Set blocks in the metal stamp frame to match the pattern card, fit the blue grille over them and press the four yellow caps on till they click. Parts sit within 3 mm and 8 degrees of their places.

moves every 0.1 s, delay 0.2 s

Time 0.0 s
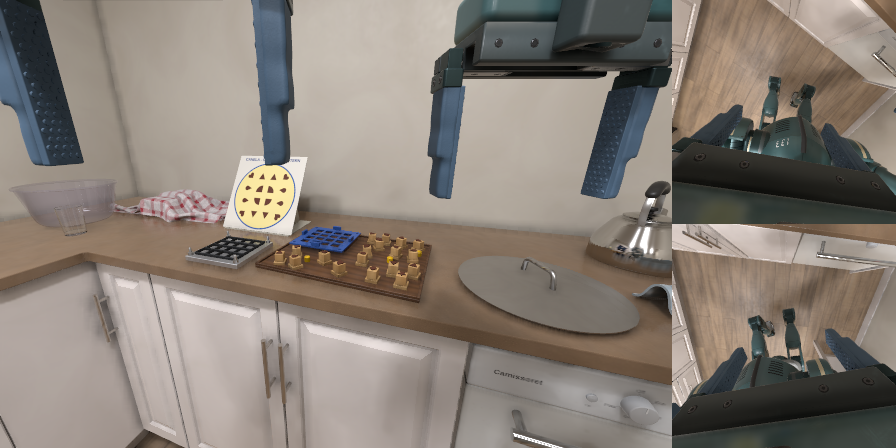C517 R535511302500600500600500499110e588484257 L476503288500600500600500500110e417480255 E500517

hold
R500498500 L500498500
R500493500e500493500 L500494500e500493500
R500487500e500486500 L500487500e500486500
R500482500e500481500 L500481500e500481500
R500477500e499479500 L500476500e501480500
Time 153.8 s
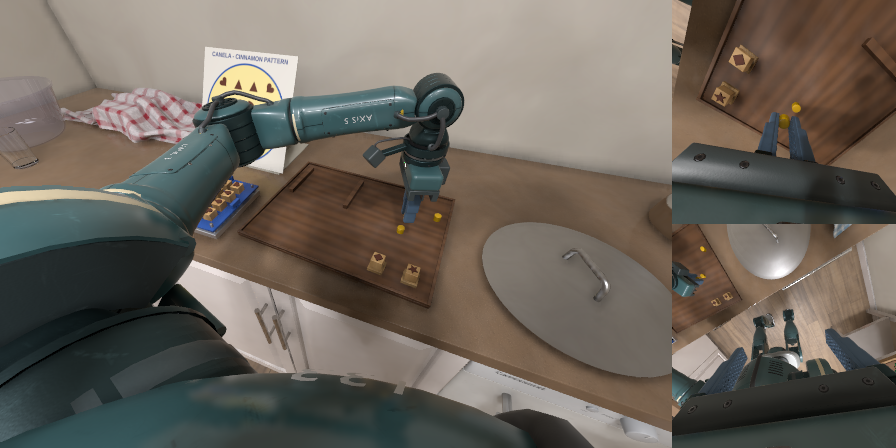C544 R572501268499600500579500439110e588474200 L533590349501600500505500600015e461546346 E537544

L445500525500498501500
L444500526
L444500526500499500500
L445500526500499500500
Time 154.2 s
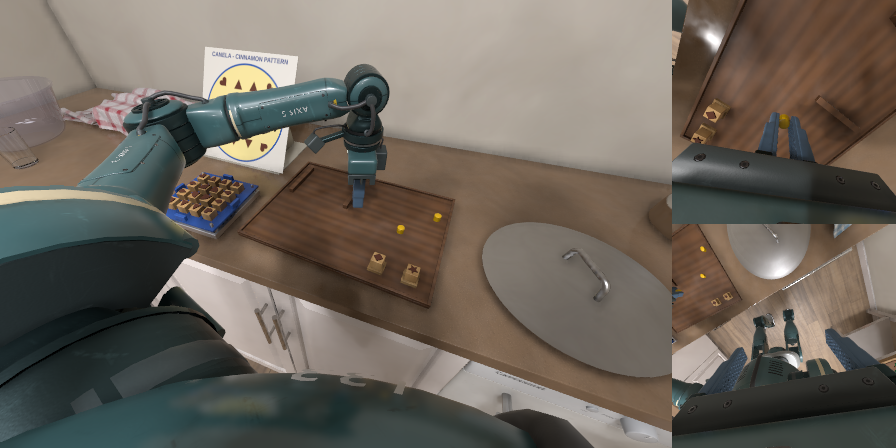C544 R572501268499600500579500439110e588474200 L508590360500600500502500600015e438546344 E537544

L445500525500498500500
L445500525
L445500526500499501500
L445500526500499501500
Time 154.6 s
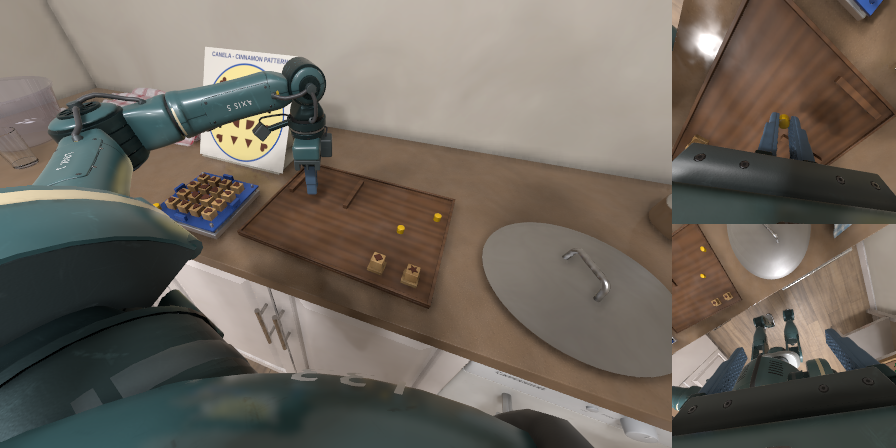C544 R572501268499600500579500439110e588474200 L484590371501600500500500600015e420545337 E537544

L445500526
L447500525501499500500
L455502521
L466503515500499501500
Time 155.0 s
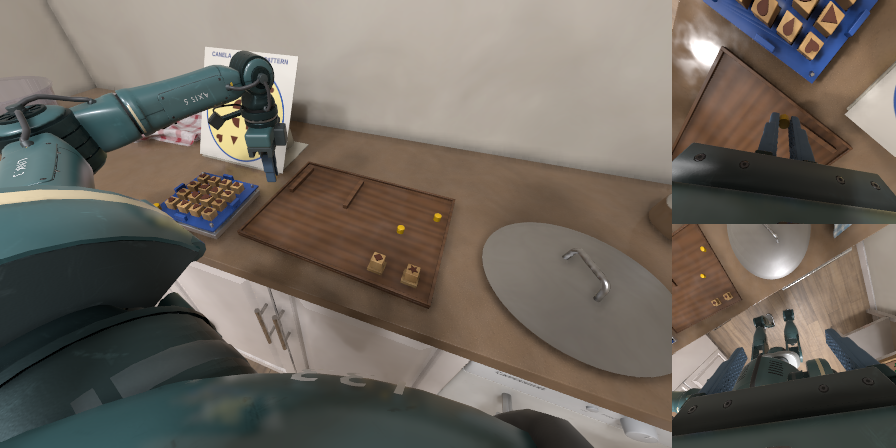C544 R572501268499600500579500439110e588474200 L461590383500600500499500600015e409543330 E537544

L480504509500499501500
L489504505
L496504502
L499503501
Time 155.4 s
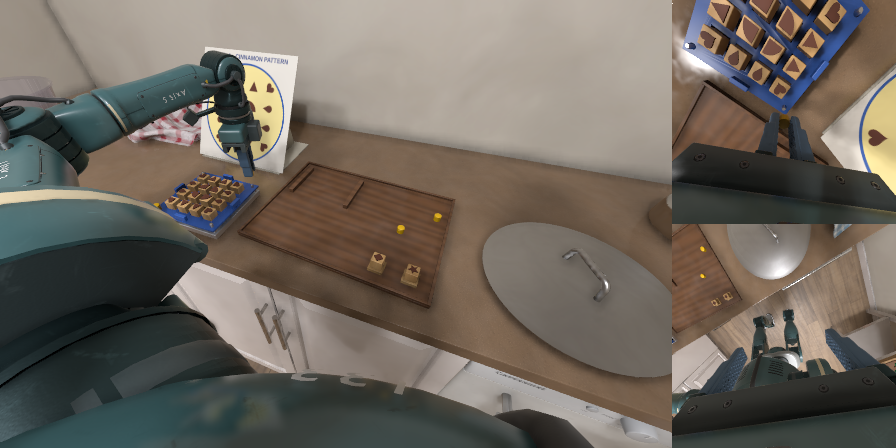C544 R572501268499600500579500439110e588474200 L448591389500600500498500600015e405542327 E537544

L500502500
L500501500
hold
hold
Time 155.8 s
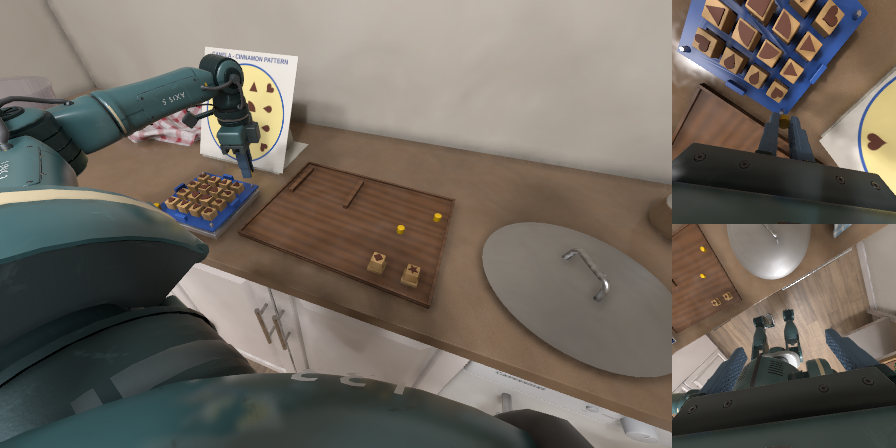C544 R572501268499600500579500439110e588474200 L447592389500600500498500600015e405542327 E537544

L501505498
L502509497
L501510498
L500510499
L500508500
